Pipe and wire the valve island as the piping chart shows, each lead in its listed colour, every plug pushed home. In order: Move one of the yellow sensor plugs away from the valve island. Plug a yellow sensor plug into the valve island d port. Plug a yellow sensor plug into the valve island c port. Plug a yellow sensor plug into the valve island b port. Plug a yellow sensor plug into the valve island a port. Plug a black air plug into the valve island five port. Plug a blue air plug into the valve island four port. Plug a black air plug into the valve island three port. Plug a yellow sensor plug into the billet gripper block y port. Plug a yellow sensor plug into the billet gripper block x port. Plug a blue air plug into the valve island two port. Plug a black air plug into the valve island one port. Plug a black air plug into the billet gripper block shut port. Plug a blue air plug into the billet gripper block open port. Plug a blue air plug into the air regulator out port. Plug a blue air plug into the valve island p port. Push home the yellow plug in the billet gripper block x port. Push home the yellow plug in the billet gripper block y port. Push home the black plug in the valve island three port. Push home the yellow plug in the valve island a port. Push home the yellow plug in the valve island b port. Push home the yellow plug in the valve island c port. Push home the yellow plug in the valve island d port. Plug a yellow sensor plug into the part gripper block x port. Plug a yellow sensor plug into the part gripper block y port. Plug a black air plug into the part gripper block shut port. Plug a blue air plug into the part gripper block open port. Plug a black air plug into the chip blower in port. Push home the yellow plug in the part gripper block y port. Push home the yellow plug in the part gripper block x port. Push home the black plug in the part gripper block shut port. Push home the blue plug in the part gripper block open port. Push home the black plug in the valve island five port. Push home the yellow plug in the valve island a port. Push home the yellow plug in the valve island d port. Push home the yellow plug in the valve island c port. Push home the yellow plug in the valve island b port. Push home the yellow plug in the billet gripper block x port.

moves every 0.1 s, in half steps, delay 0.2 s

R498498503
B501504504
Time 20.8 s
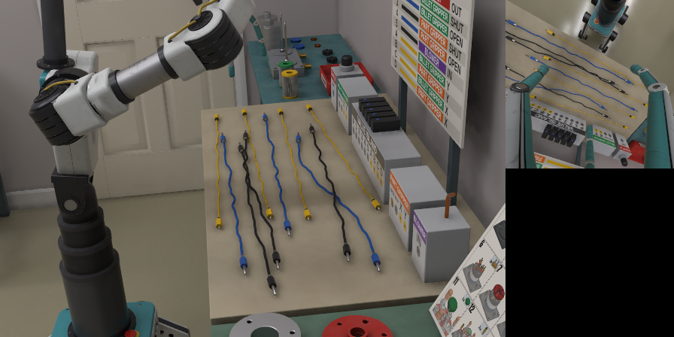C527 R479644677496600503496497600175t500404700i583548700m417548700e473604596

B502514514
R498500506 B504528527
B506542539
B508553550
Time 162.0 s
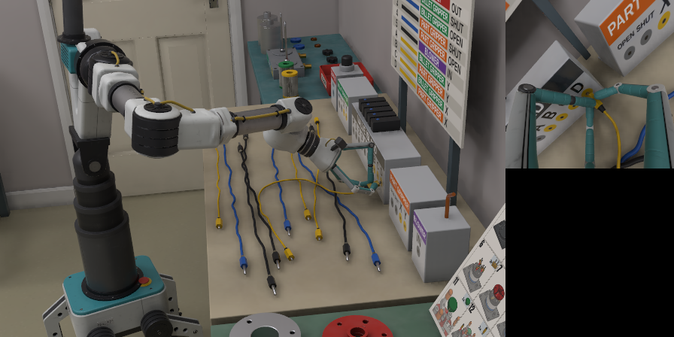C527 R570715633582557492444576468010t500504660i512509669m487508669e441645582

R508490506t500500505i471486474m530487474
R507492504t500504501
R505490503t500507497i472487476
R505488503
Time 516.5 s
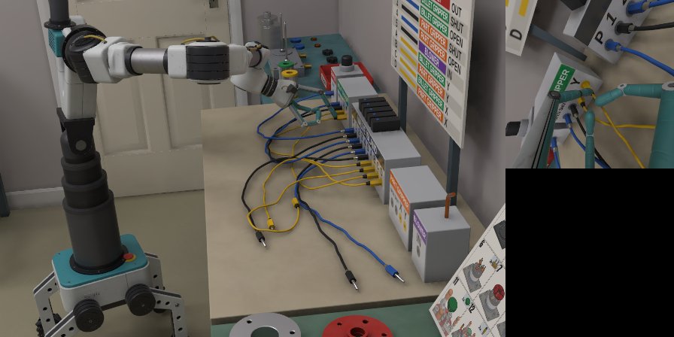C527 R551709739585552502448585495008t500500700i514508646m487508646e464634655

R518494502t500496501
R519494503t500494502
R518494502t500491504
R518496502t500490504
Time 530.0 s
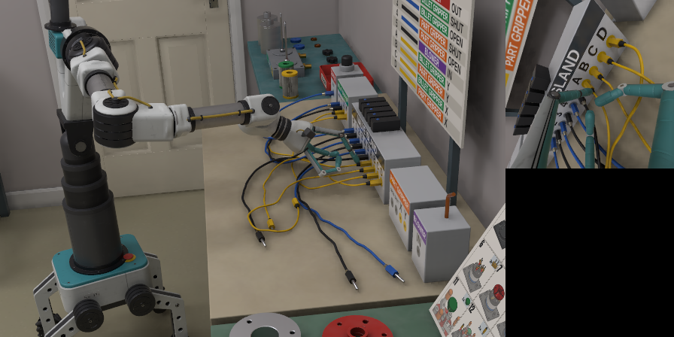C527 R556709660585552502448585495008t500500700i514508646m487508646e413652615

R513492502
R515492503t500495502
R516492501t500493503
R518492502t500490504
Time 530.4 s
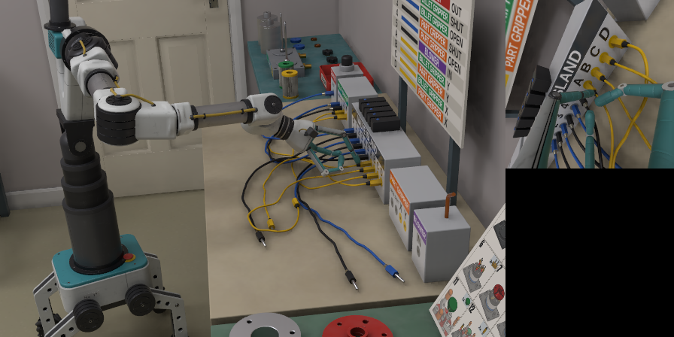C527 R558709660585552502448585495012t500506697i514508646m487508646e415652615

R516492501
R515494503t500486506
Rt500482508
Rt500480509
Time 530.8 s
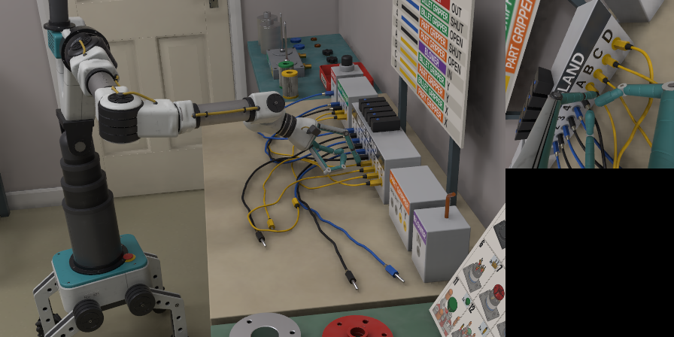C527 R559707660585553502447585495015t500510695i514508646m487508646e417651616

Rt500478509
Rt500476510
R513498502t500477509
Rt500476509
Rt500474509
R513498502t500473509
R509498501t500472510
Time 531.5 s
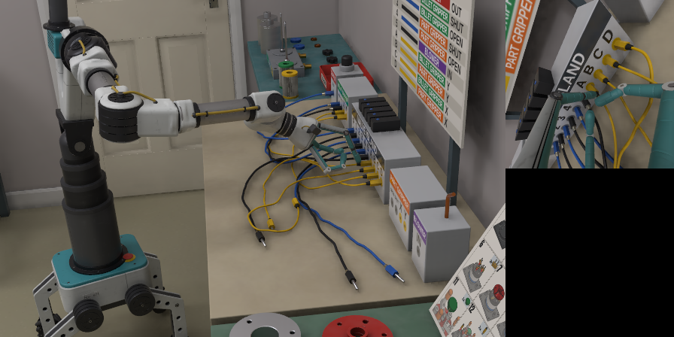C527 R559707660585553502447584495014t500510695i514508646m487508646e417651616

R502496501
R490494501t500473509e483516496
R482488498t500474509e476518493
R482482488t500476508
R482484476t500501500
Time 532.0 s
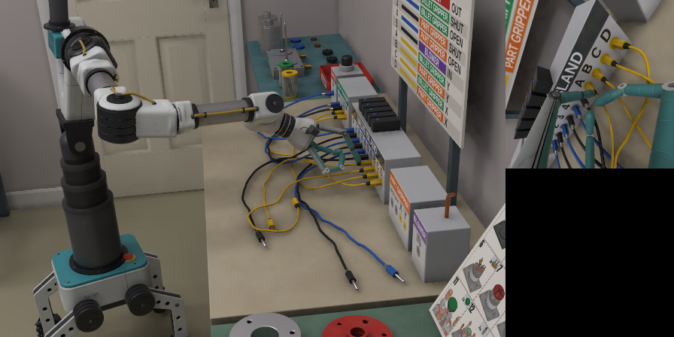C527 R558708660584554502447584495010t500503698i514508646m487508646e416652615

R487490462t500516495
R495496453t500517495
R501508462t500511497
R503514478
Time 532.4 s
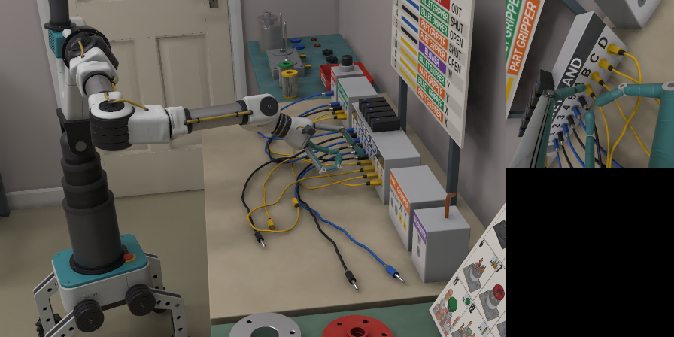C527 R556706656585553502448585495015t500489703i514508646m487508646e411654614

R504516493
R507512500
R511504502
R511498505
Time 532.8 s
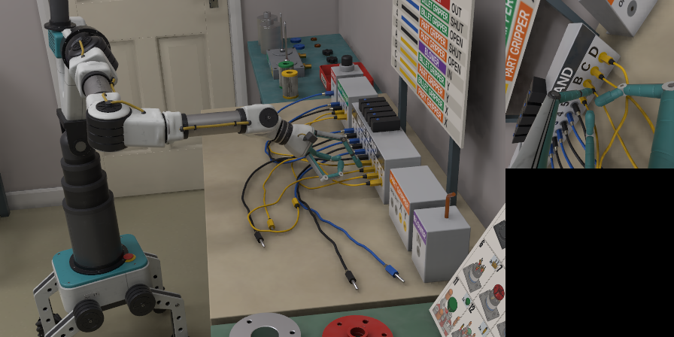C527 R557708651585553503448585495008t500500700i514508646m487508646e410654614

R514494504t500499500
R517492504
R517492504t500495502
R518492505t500492503
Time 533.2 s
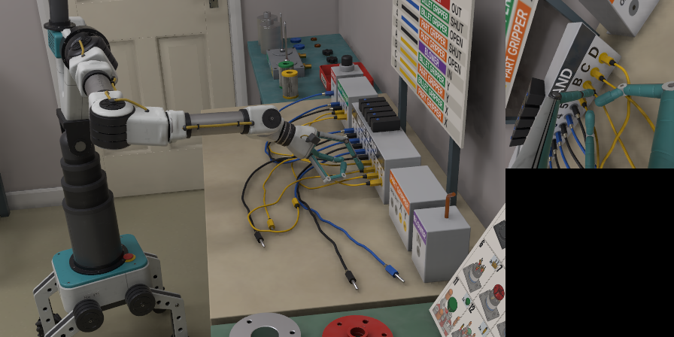C527 R559709651585552502448585495011t500504698i514508646m487508646e412653614

R518492505t500489504
R517494504
R514496504t500486506
R512498503t500483507
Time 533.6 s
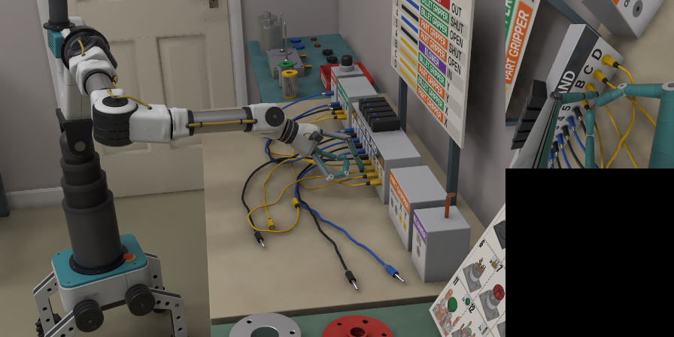C527 R560707651585553502447585495015t500510694i514508646m487508646e414652615

Rt500481508
Rt500479509
Rt500477509
Rt500475510
Rt500474510
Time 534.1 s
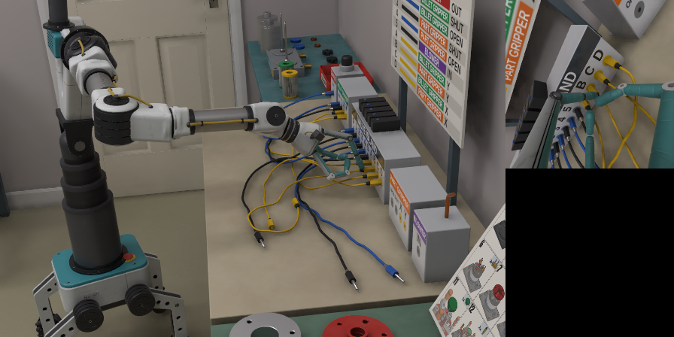C527 R561707651585553502447585495015t500511694i514508646m487508646e414652615

Rt500473510
R514498504
R516498506t500473510
hold
R518498505
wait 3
R511498505
R505498503
R493496503
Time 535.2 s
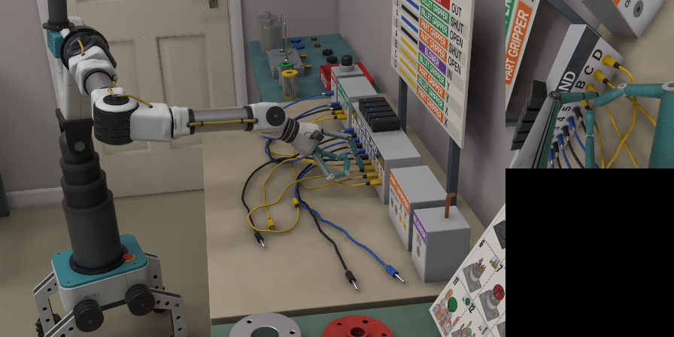C527 R560707651584554502447584495015t500510694i514508646m487508646e415652615

R484492502
R481484497t500476508
R482478491t500478507
R483486472t500509498
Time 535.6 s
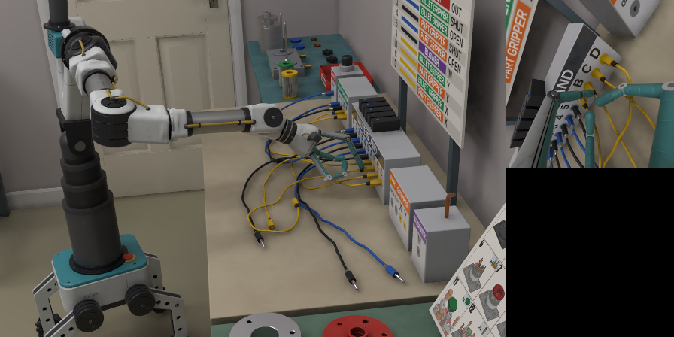C527 R558708651584553502447584495009t500502698i514508646m487508646e412653614

R489488459t500517496e477510494
R496500456t500517496e488504497
R499508466e494502498
R502514482
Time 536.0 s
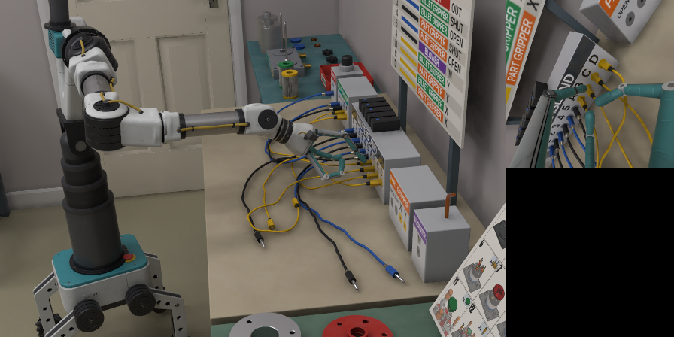C527 R557705646585553502448585495013t500492702i514508646m487508646e408654613

R502516494
R506512502
R509504504
R513498506
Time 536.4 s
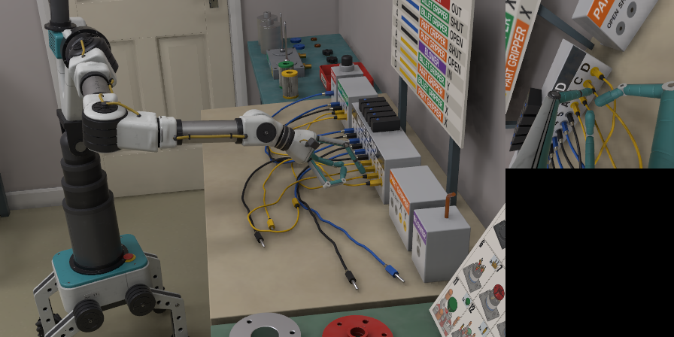C527 R557708641585552503448585495008t500500700i514508646m487508646e407654613

R513496506
R514496504t500498500
R517494504t500496501
R518494505t500494502
